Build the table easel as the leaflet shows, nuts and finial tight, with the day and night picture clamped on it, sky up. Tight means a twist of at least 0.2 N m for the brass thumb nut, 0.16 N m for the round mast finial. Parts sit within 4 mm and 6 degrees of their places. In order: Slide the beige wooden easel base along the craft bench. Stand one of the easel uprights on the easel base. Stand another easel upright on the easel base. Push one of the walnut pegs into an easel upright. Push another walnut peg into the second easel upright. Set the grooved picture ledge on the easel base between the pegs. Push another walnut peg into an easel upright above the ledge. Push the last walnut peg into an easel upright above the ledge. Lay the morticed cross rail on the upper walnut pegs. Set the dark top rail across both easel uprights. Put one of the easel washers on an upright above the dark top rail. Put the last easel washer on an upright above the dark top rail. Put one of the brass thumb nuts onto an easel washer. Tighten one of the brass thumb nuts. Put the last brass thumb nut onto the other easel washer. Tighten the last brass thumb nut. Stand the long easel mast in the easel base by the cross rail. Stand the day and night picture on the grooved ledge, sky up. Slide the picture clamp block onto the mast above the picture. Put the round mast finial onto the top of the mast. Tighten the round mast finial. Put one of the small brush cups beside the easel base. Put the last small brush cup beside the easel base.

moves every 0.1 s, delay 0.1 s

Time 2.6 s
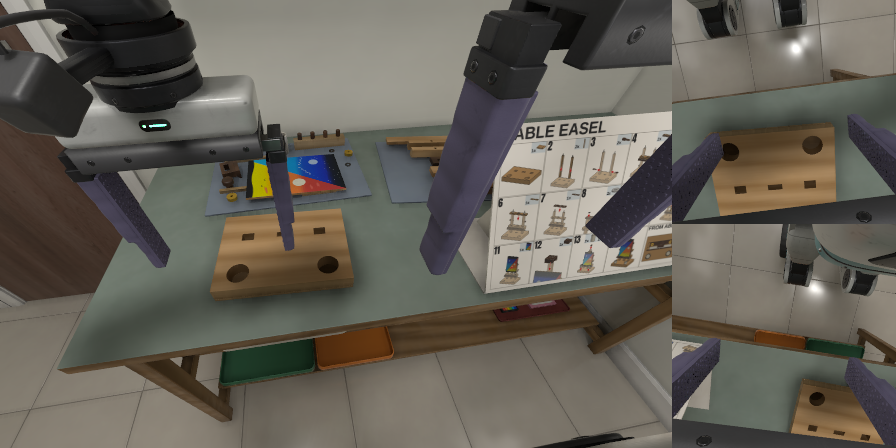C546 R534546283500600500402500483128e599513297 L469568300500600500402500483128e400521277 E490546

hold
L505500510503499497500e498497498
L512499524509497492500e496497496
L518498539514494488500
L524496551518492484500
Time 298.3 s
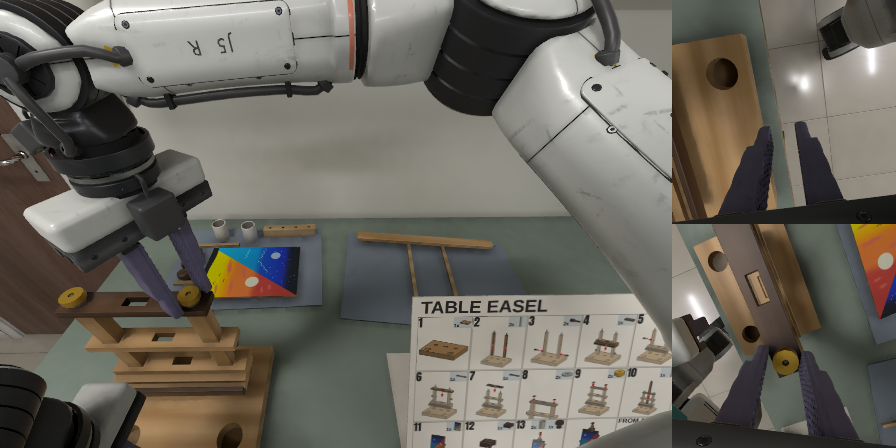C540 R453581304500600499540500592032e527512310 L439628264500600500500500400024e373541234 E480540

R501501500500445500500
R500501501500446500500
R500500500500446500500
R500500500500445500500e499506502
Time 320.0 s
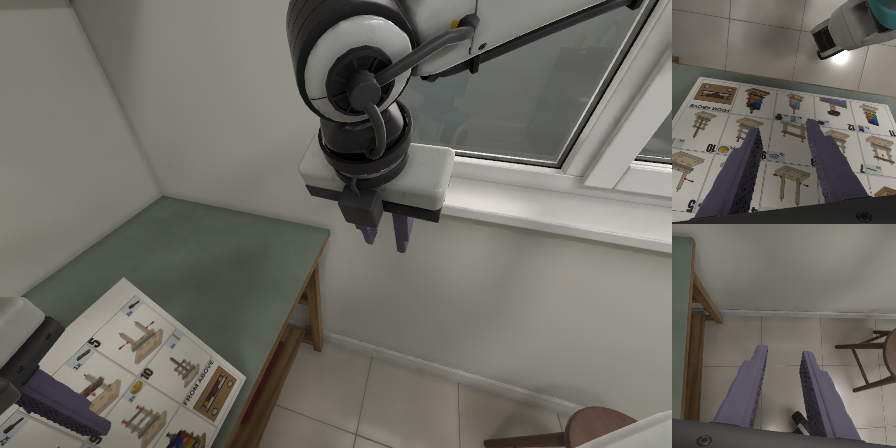C540 R518572321524590537590493457034e573488297 L440590264500600500500500400046e374523227 E480540

B548499471
B541499475
B533499479
B526500484
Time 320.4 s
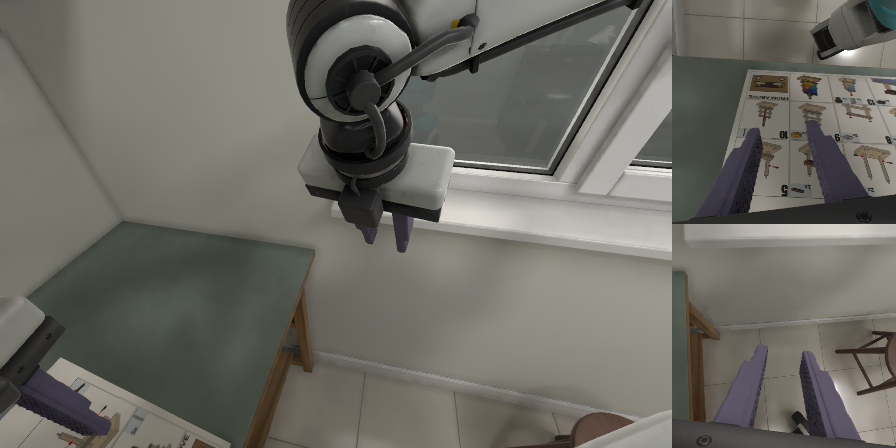C540 R518572321524590537590493457034e573488297 L440590264500600499500499400046e374523227 E480540

R500499499 L500500498 B518500489
B510500494
hold
hold
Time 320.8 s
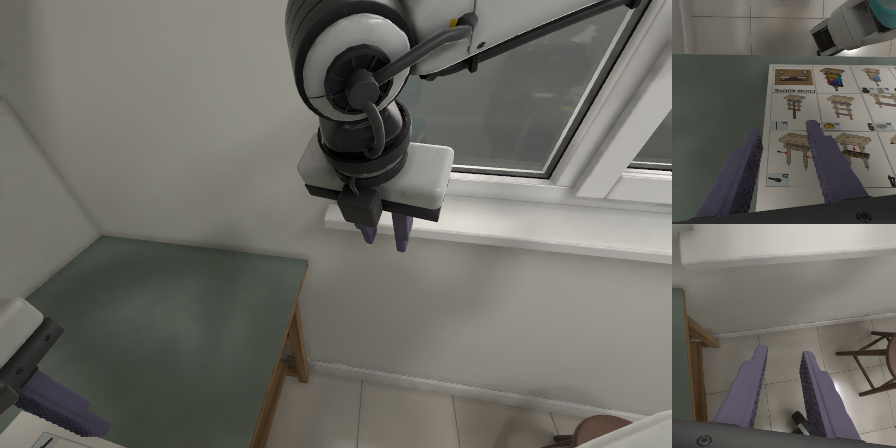C540 R518572321525590537590493457034e573488297 L439591264500600500500500400046e374523227 E480540

R500500499
hold
L500500501
hold
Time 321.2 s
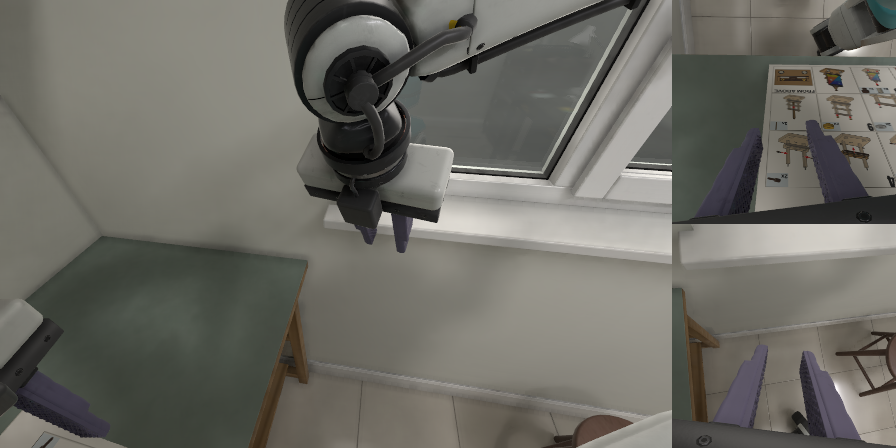C540 R517572321524589537590493457034e572488298 L439590264500600500500500400046e374523227 E480540

hold
E502500
E516500
E545500
E577500
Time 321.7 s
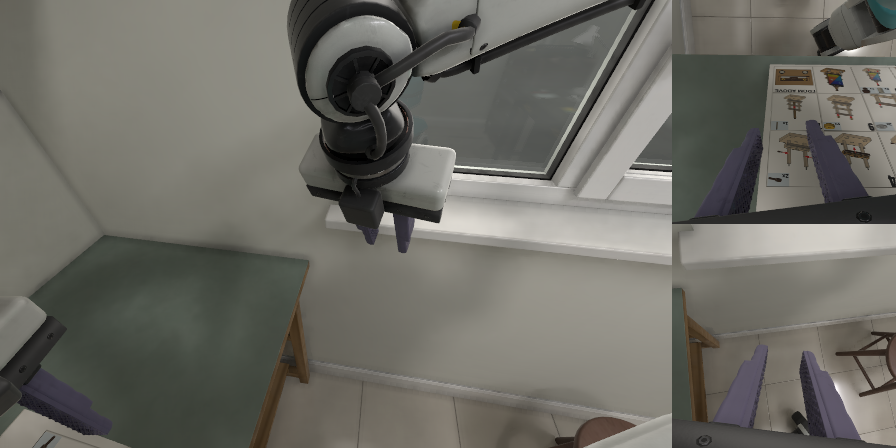C540 R519572321525589537589493456034e573488296 L440590265500600500499500400046e374523229 E481540

E601500
E607500
E593500
E562500
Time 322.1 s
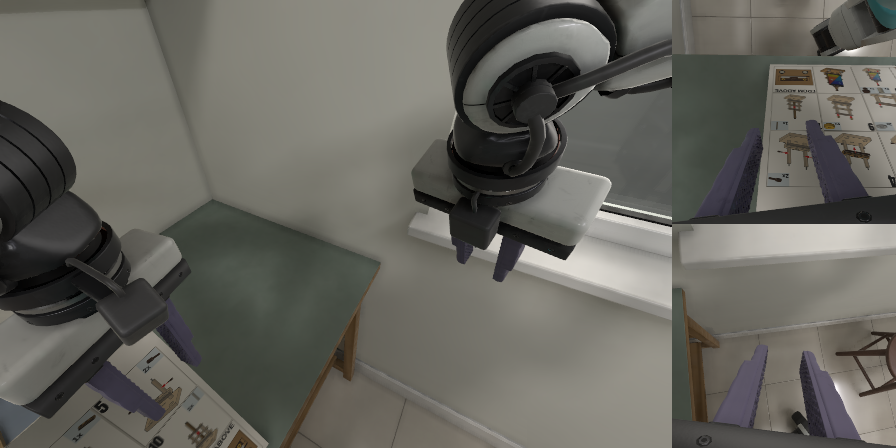C540 R551572308537589525567493426034e593488264 L457590284500600500462500408046e382523276 E503540

hold
hold
hold
hold
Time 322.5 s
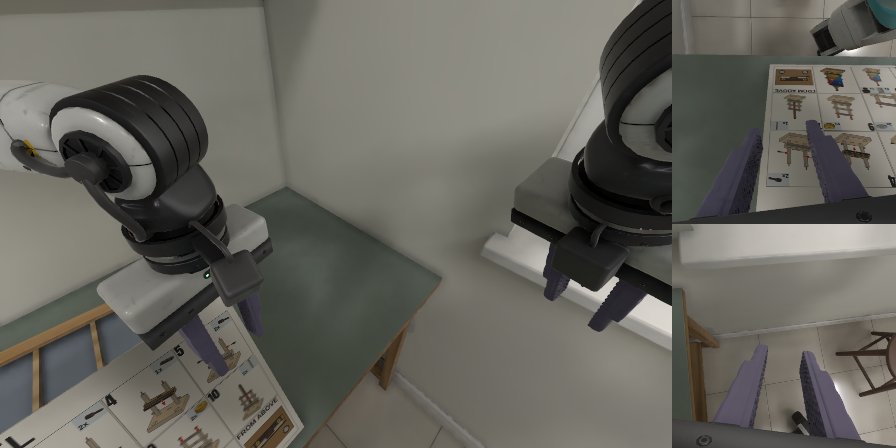C540 R566572295541589517549493413034e598488244 L470590292500600500443500418046e395523300 E515540

hold
hold
L487494509500495502500
L473487518500490505500
L460484526500485507500
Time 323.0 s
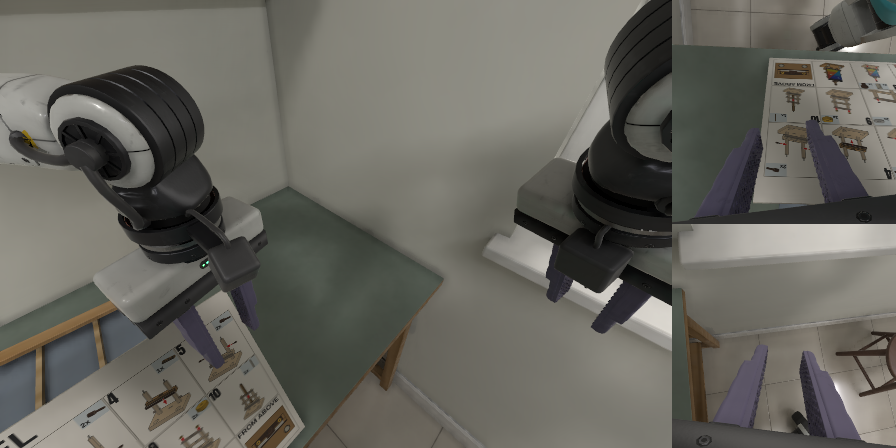C540 R567572295541590517549493413034e598488244 L466589295498600500447499415046e393524299 E515540

L452485532500482508500
L448491535500480509500
L447497536500480510500e484507485
L446504535500480510500e489507488
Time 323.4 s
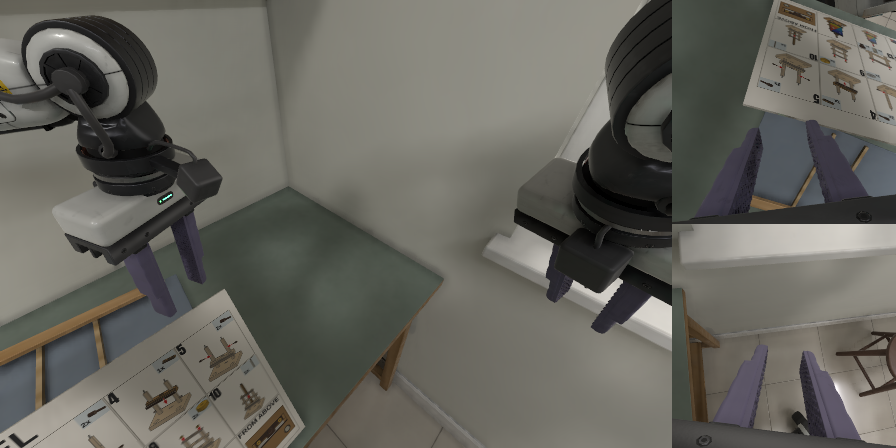C540 R567572295541589517549493413034e598488244 L445584309487599497473493404046e384527291 E515540

L447510535500480510500e491508491
L448516534500481510500
L449519534500481510500
L450523533501481510500
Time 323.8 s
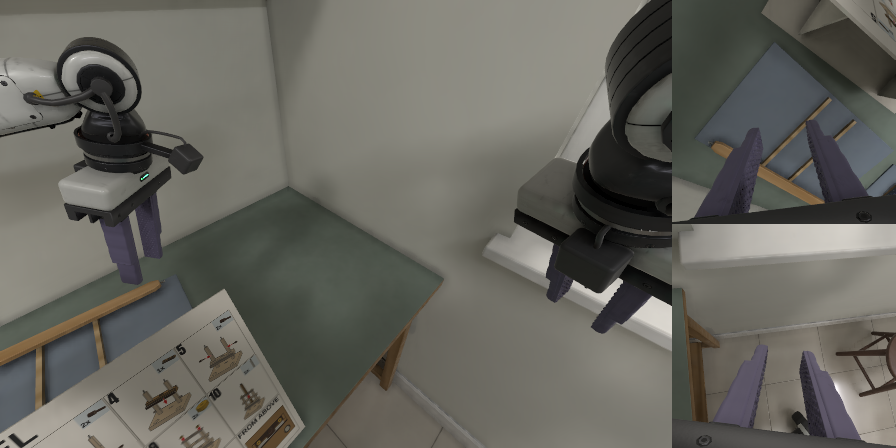C540 R567572295541589517549493413034e598488244 L422588324476596489504490401046e379531287 E515540

L451526533501482510500
L453529531501482509500
L455532531501483509500
L457537529501484509500
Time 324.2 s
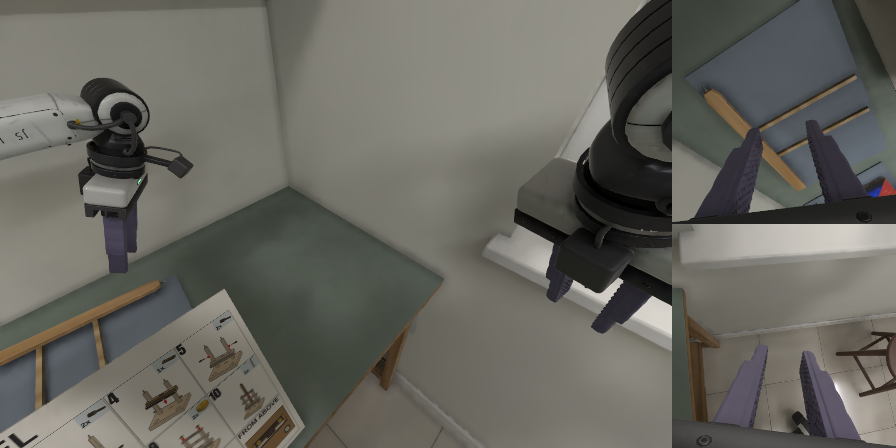C540 R567572295541589517549493413034e598488244 L401600337468593480533492406046e380535288 E515540

L460541527501485508500e515508518
L462545526501486507500e519509520
L465547524501488507500e523517523
L468547519501490506500e523522522
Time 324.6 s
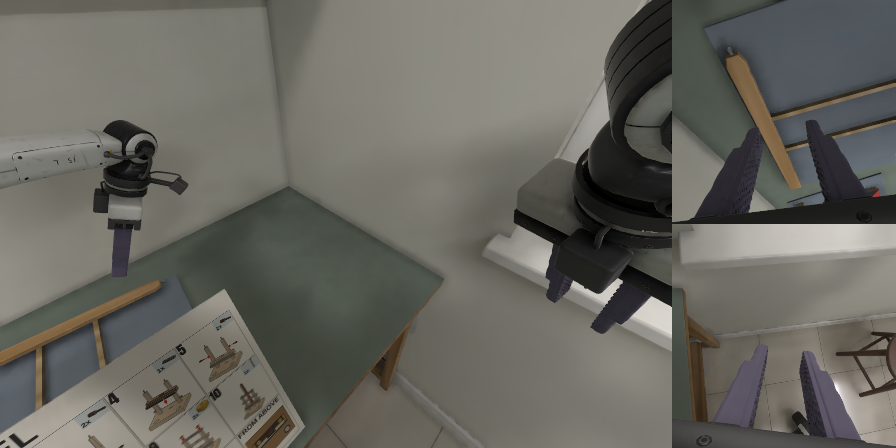C540 R567572295542589517549493413034e598488244 L384618349464589471555495416046e387539297 E515540

L471545513502492505500
L478537505502495503500
L486528499
L494515498501500501500
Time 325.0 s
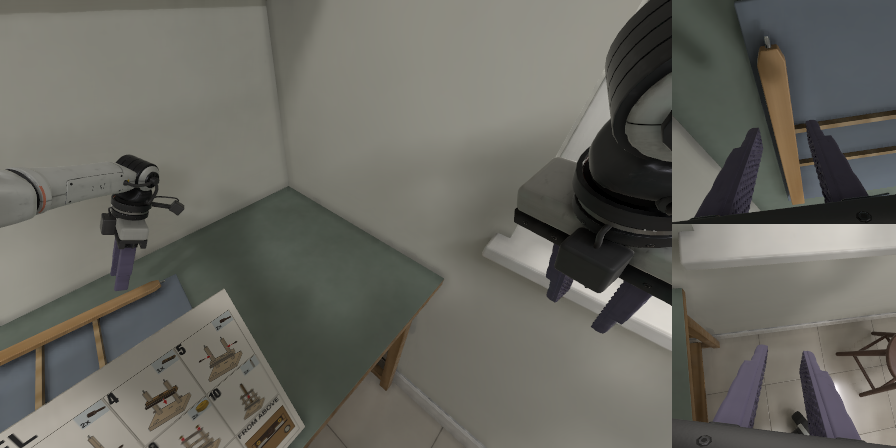C540 R567572295542589517549493413034e598488244 L373635352462587467564499423046e396549304 E515540

L498505500
L500501501
hold
L499501500
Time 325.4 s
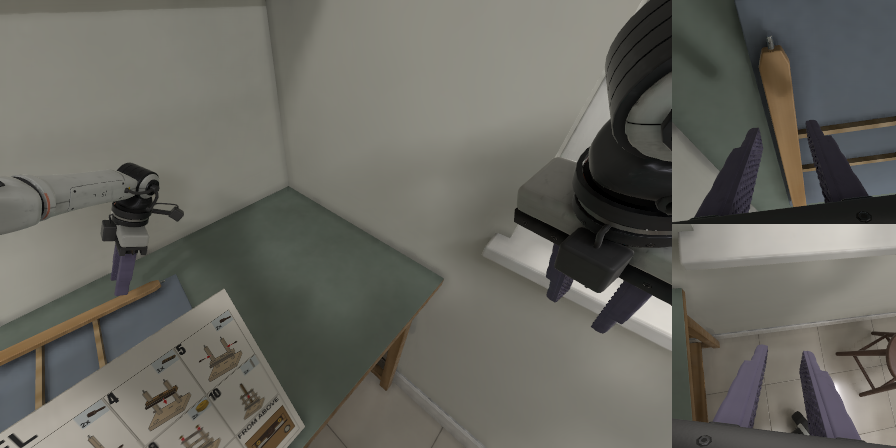C540 R567572295541589517549493413034e598488244 L372638352462587468564500423046e396551304 E515540

L496508497
L494516493501501500500
L492518492
L492517493
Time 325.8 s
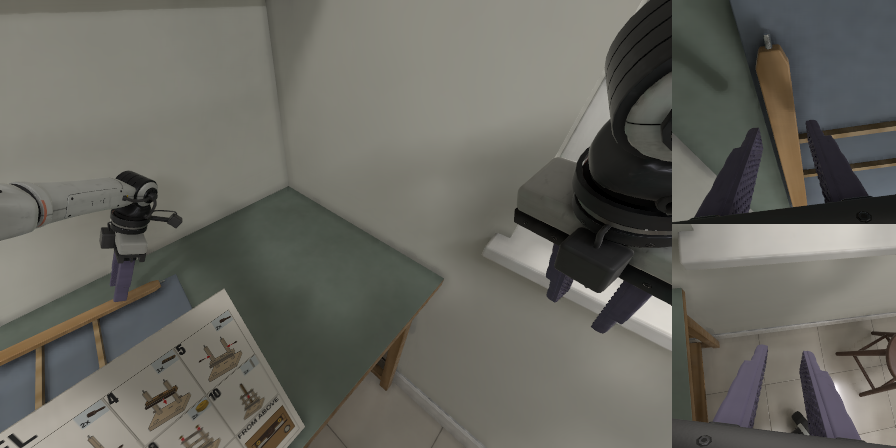C540 R567572295541589517549493413034e598488244 L370643350461587469563500423046e395552303 E515540

L493515495
L495512496
L497508497
hold
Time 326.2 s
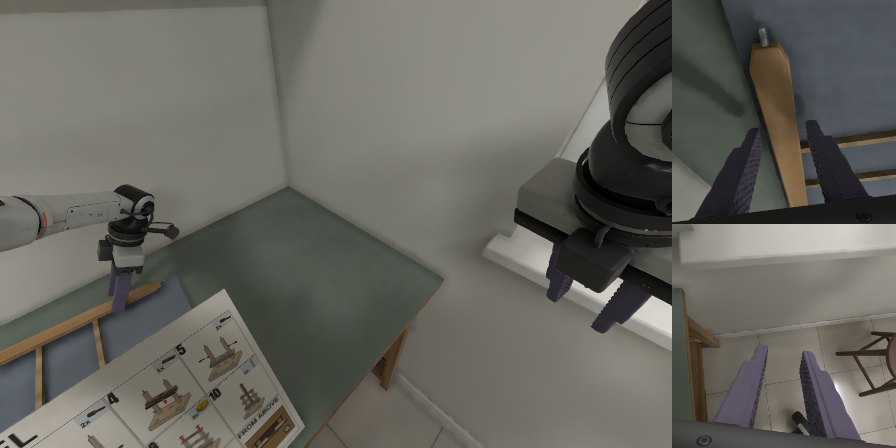C540 R567572295541589517549493413034e598488244 L367649348461587469563500423046e394555302 E515540

L500500500
L501500500500500500460
L500500500500500500460
L500500500500500500460
hold
L500500500500500500470
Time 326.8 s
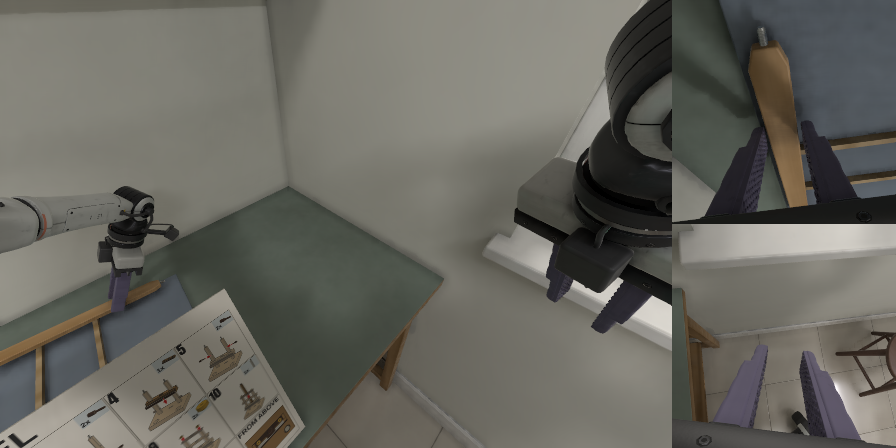C540 R567572295541589517549493413034e598488244 L367649347461587469563500423030e394555302 E515540

hold
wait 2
L500490500
L500479500
L500471500
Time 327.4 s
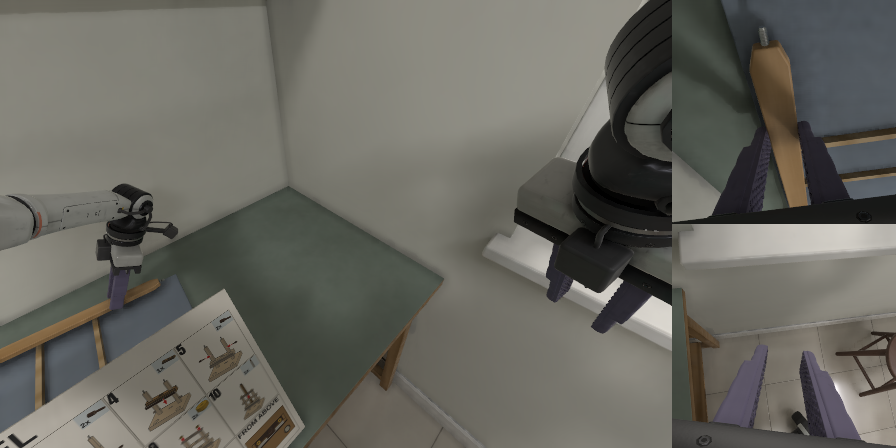C540 R567572295542589516549493413034e598488243 L367646347461587469563501422029e393554301 E515540

L500466500
L500459500
L500454500
L500451500
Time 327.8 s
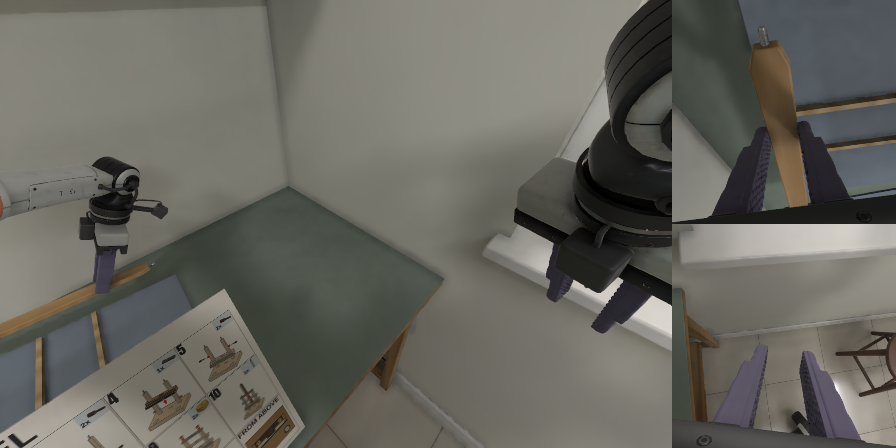C540 R567572295542589516549493413034e598488244 L367630348462587470563501422029e388547298 E515540

L500452500
L500462499
L500475499
L500488500
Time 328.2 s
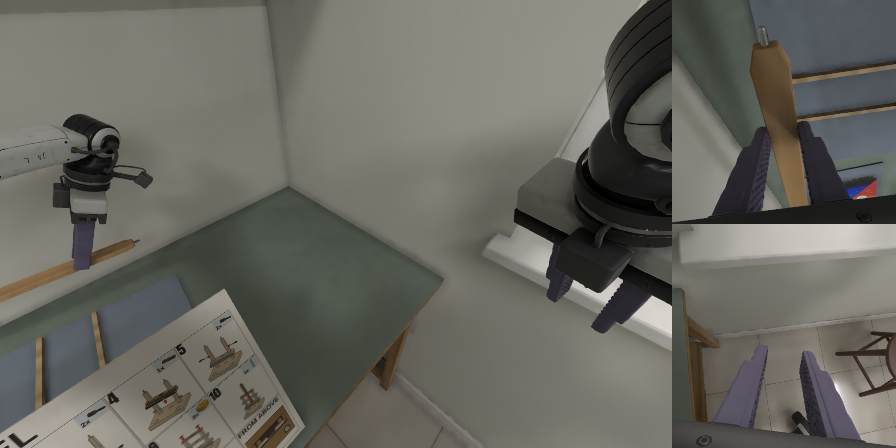C540 R567572295542589517549493413034e598488244 L367612348462587469563501423029e385540295 E515540

L500496500
L500499500499500501500
hold
hold
